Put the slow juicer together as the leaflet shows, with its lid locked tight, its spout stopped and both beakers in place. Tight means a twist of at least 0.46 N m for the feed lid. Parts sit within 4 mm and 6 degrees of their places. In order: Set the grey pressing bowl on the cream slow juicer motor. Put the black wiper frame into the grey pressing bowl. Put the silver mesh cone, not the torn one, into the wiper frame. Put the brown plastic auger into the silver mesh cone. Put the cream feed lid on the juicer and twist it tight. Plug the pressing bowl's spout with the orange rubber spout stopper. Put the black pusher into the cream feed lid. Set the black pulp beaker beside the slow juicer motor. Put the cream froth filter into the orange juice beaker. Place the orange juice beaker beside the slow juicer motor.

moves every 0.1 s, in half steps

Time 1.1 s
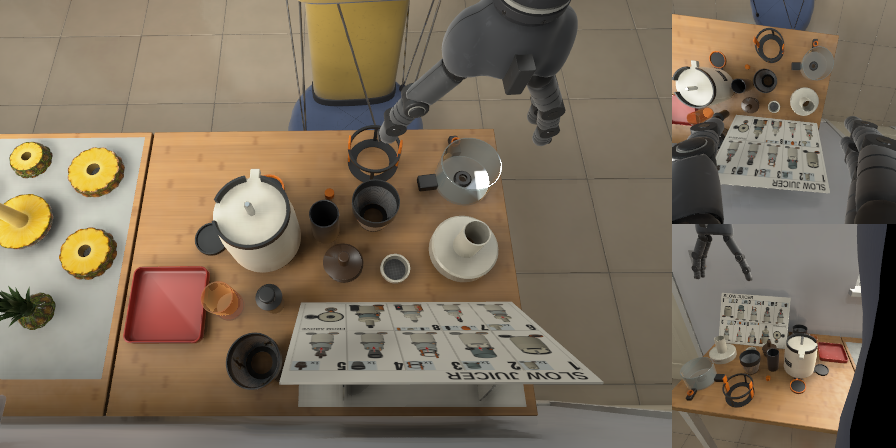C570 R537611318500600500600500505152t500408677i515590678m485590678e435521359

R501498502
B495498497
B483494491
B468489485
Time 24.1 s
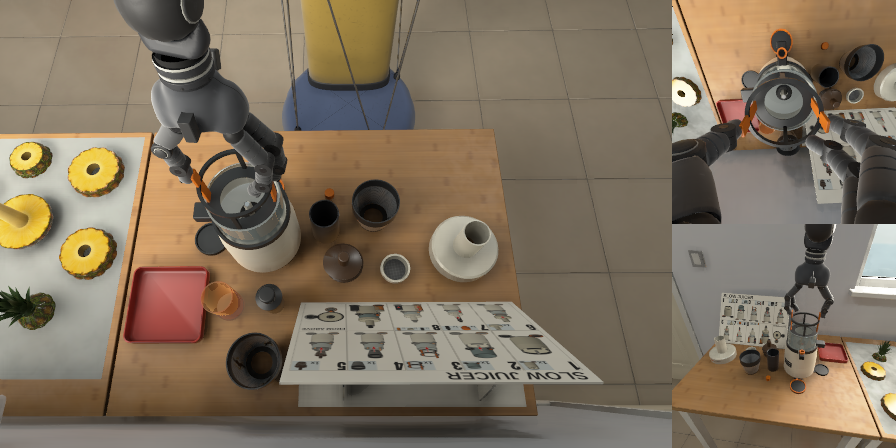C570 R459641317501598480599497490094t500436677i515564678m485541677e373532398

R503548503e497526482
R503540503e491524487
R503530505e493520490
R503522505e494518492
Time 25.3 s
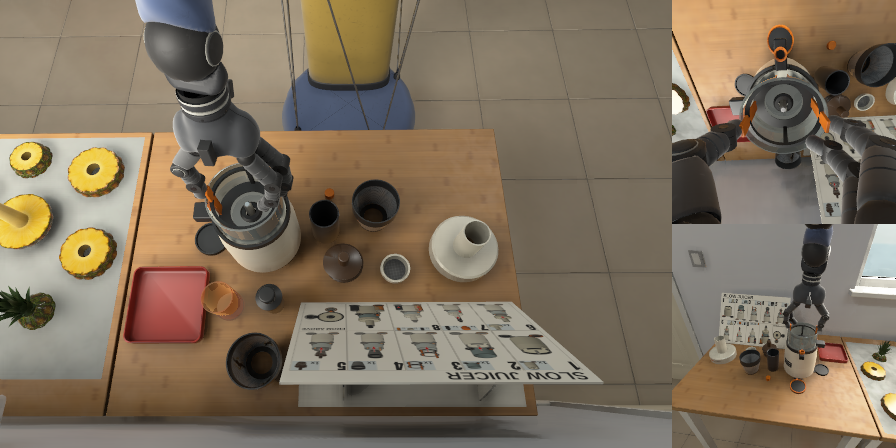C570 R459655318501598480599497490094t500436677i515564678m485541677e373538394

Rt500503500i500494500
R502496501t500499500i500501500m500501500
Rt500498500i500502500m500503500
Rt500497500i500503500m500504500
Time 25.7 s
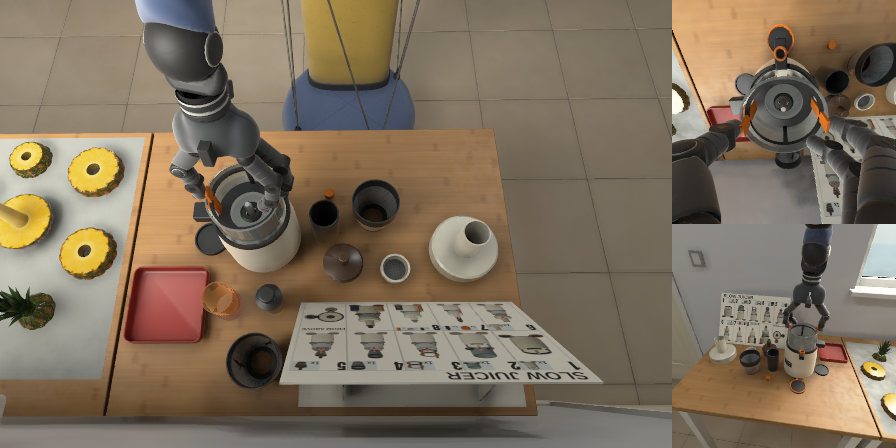C570 R459655318501598480599497490098t500434677i515566677m485542677e373538393

Rt500496500i500504500m500505500
Rt500491500i500510501m500519501
Rt500495500i500506501m500524501
Rt500499500i500501500
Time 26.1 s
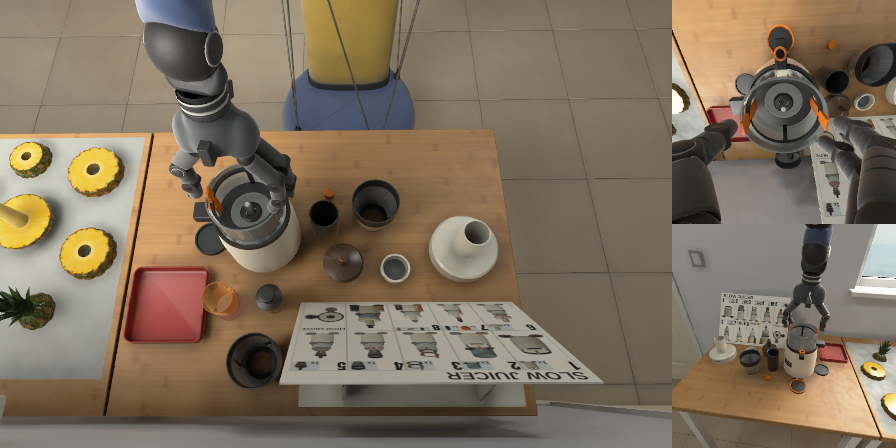C570 R459655318501598480599497490119t500427677i515574678m485562679e373538393

Rt500503500i500495500
Ri500495500
hold
hold
hold
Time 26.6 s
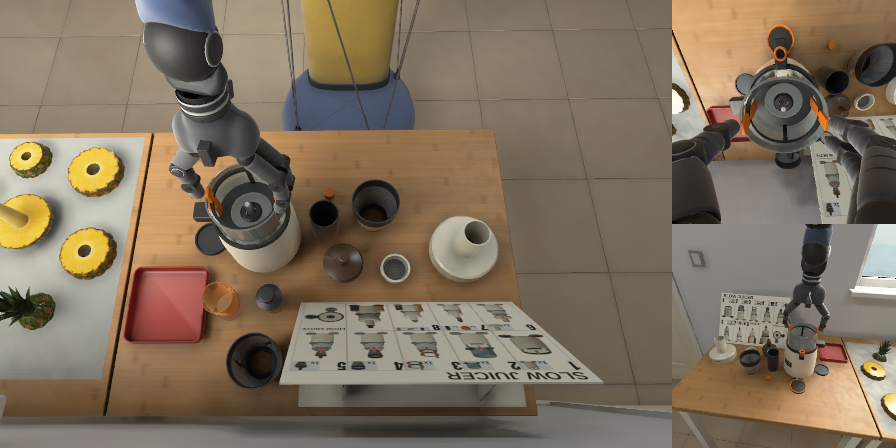C570 R459655318501598480599497490117t500430677i515569678m485568678e373538393

R501480502
R504460501
R514438502501492498500
R528432506502482499500e513468512
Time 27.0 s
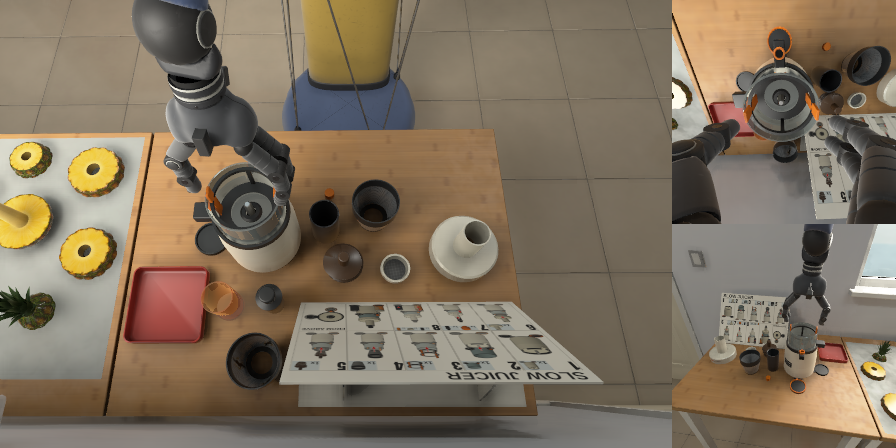C570 R461646318503598481600496494117t500430677i515569678m485568678e373535395

R555442511506470502500
R583460517507460504500
R598488521509454505500
R601510524508452502500e566494464
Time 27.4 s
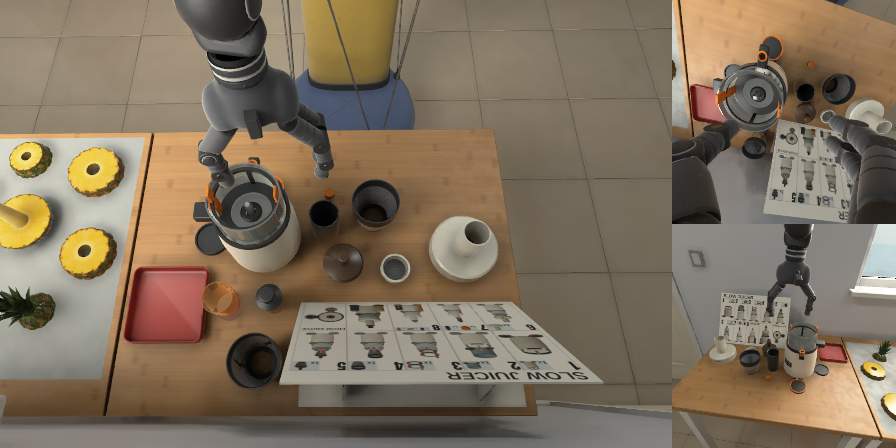C570 R477640321505599487597498523117t500430677i515569678m485568678e383529392

R596532527508454502500e567502461
R592544528507456504500e571512455
R587560524507456504500e572522450
R583570521505454504500m500501500e574526450
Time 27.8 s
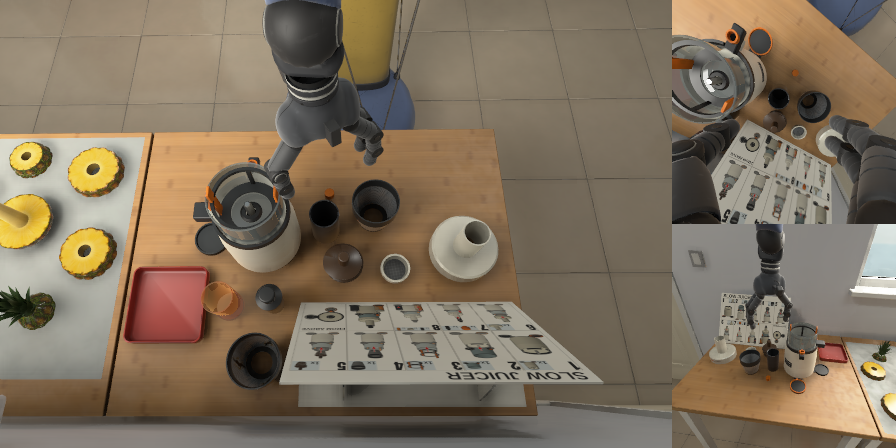C570 R494649325505600493587499549117t500430677i515569678m485568678e399529383

R576574519505452504500e576530453
R569578521505452505500e577532455
R563582520505454505500e576536457
R559584519503458505500e574540458
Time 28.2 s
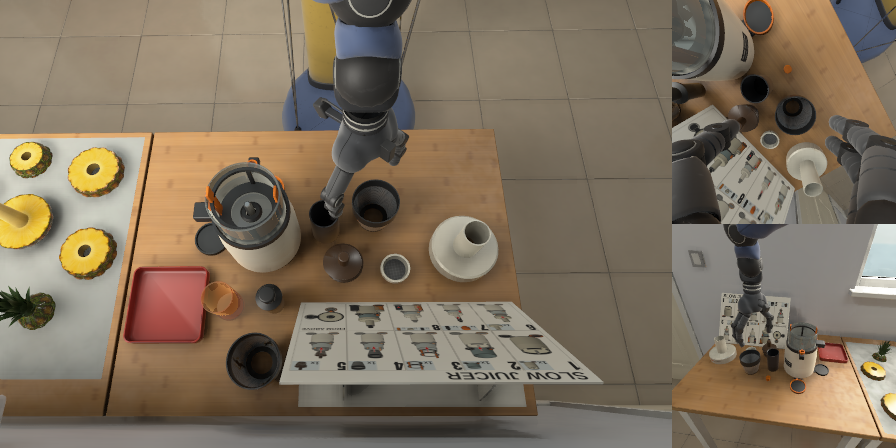C570 R510668329502600499562499578117t500429677i515569678m485569678e416535374

R543582516501468504500e560542465
R530570512499478502500e541538472
R517550507500490500500
R511530505500496500500
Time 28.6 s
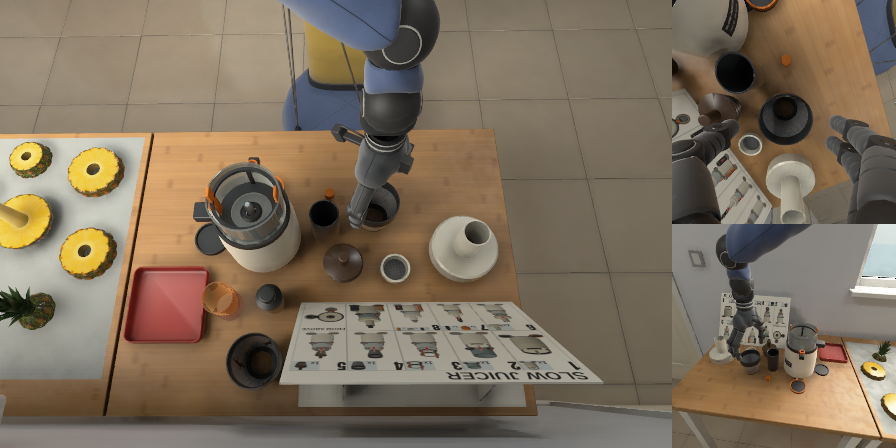C570 R515681331500600500551500586117t500429677i515569678m485569678e426542368

R505514504
hold
hold
R504508501
R506522500
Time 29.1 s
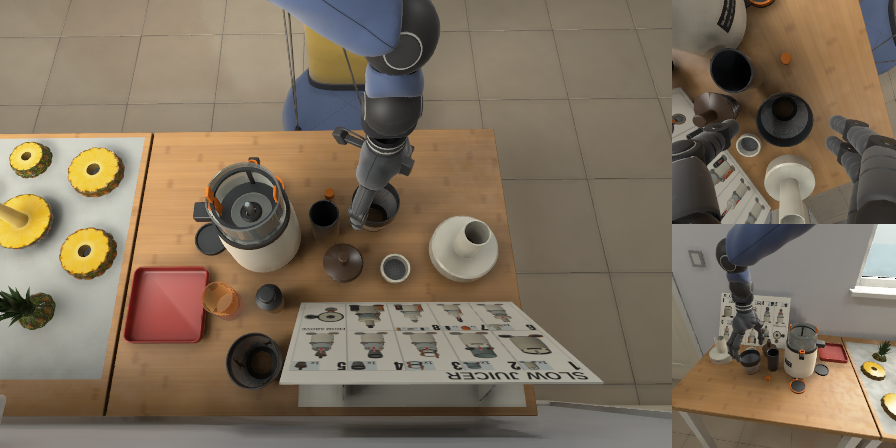C570 R516684331500600500550500586117t500429677i515569678m485569678e427544367

R506534502
R505538504
R503532505
R503520505
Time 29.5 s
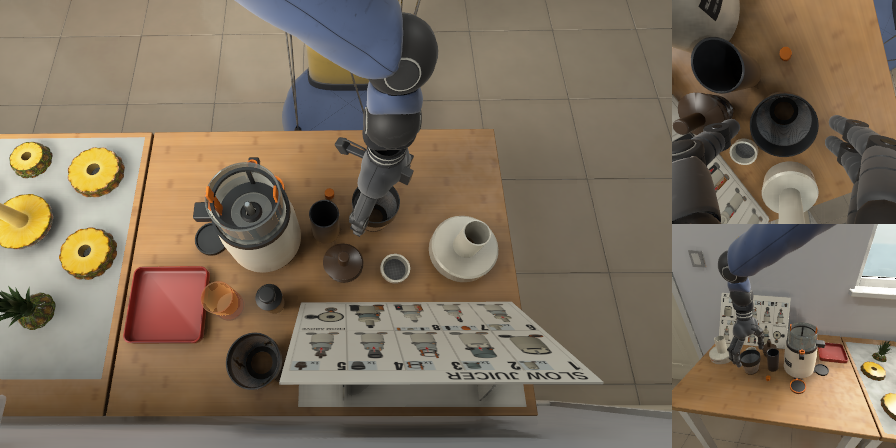C570 R517691331500600500550500586117t500429677i515569678m485569678e428549364

R503508505
R501502502
hold
Rt500508500i500492500m500492500
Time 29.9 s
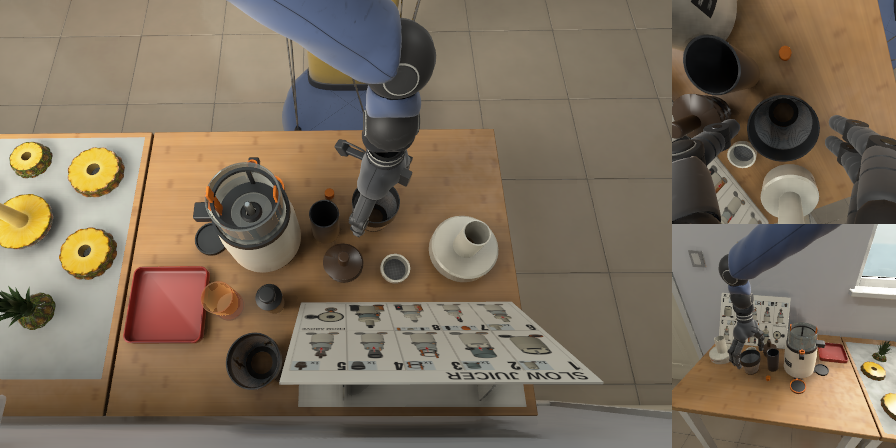C570 R517693331500600500550500586117t500430677i515569678m485569678e428550364

Rt500512500i500489500m500489500
Rt500511500i500489500m500489500
Rt500507500i500489500m500489500
Rt500504500i500488500m500488500
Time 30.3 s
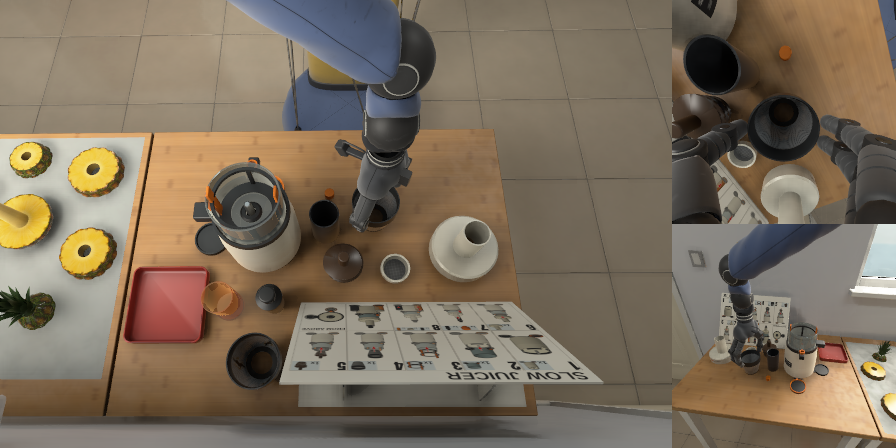C570 R517693331500600500550500586091t500441677i515555678m485555678e428550364

Rt500504500i500488500m500488500
Rt500501500i500500499m500500499
Ri500499500m500499500
Rt500508500i500495500m500496500
Rt500512500i500490500m500490500
hold
Rt500514499i500487499m500487499
Rt500515499
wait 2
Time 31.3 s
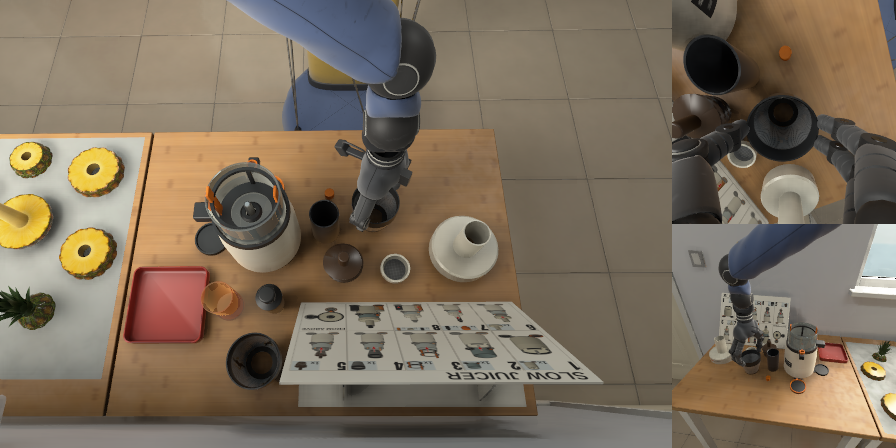C570 R517693331500600500550500586085t500443677i515551678m485551678e428550364

R501480502e501490504
R499460502e495476511
R493432502e484460520
R484410500e474450528
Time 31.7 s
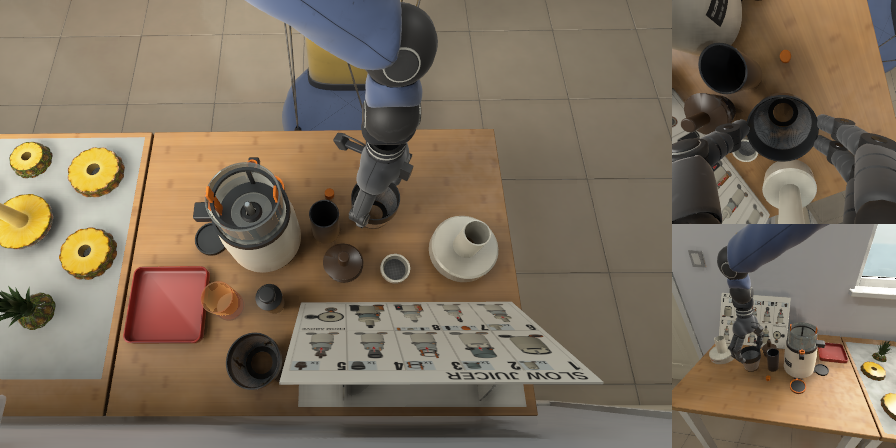C570 R516686331500600500550500586085t500443677i515551678m485551678e427545366

R479396494500498500500e469442535
R476394491e471442538
R473394492500498500500e472442540
R469390493500498500500
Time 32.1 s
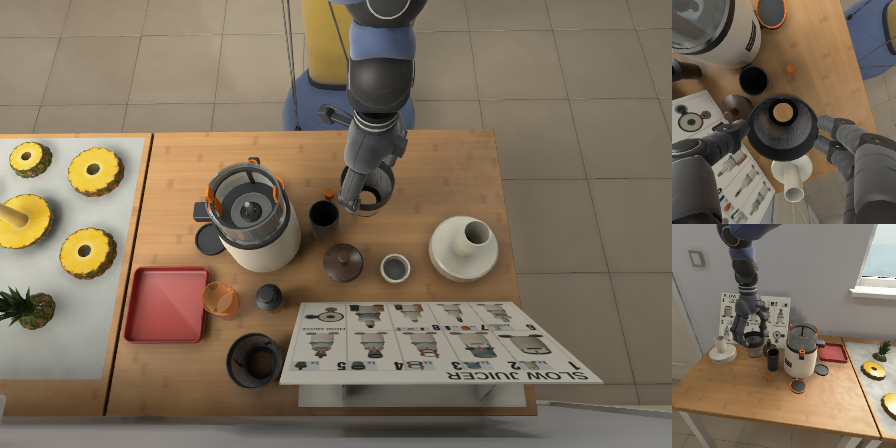C570 R510664329501600500549500587085t500443677i515551678m485551678e420532375

R467392493502496501500
R463398492501496502500
R454408487e472454542
R442412486499498502500e467456545
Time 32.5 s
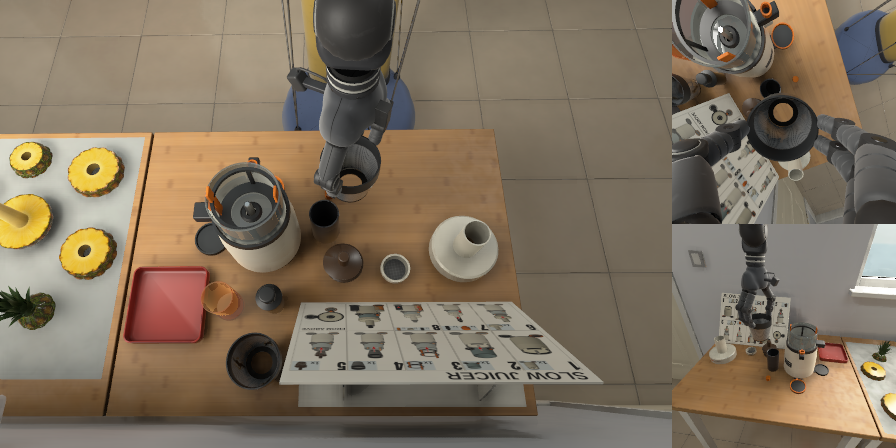C570 R502644328501600500547500588085t500443677i515551678m485551678e413521384

R433416486500496500500e460460545
R430420484
R420430480501498502500
R413444476501498502500
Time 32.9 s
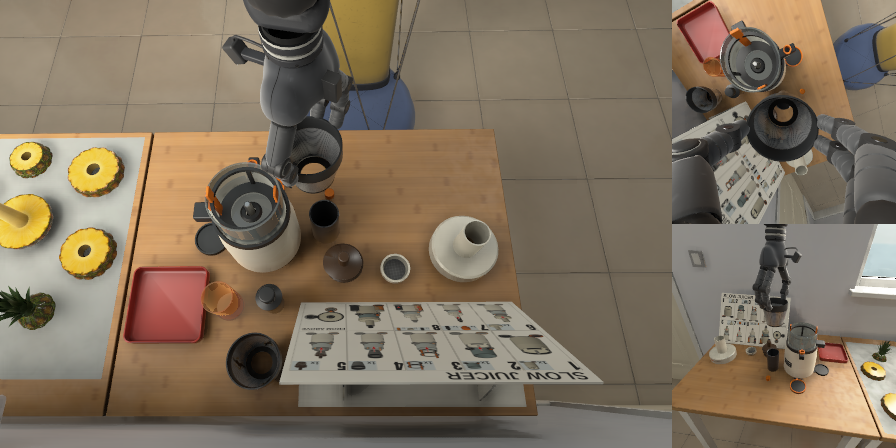C570 R486628324501600500545500589085t500443677i515551678m485551678e403513394

R407464476499498502500e456490531
R402486479499498502500e453498526
R411512483499496502500e454510514
R429534486e460522501
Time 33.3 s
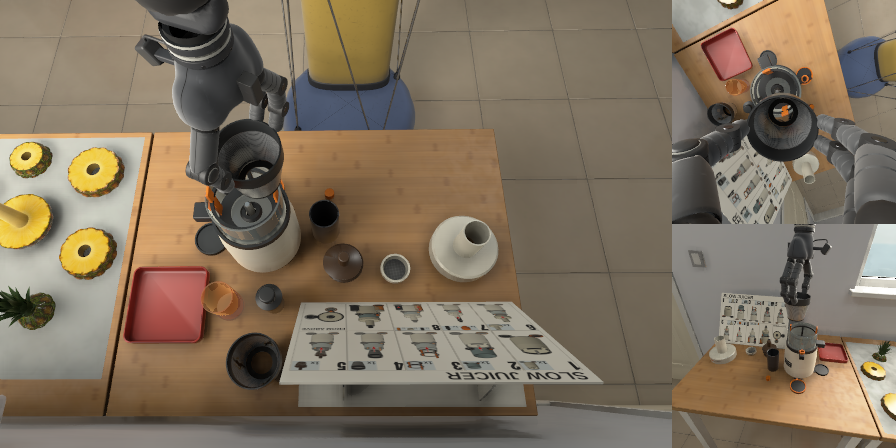C570 R466624320501600500543499590085t500443677i515551678m485551678e393512401

R458536493
R484526498
R499510502
hold
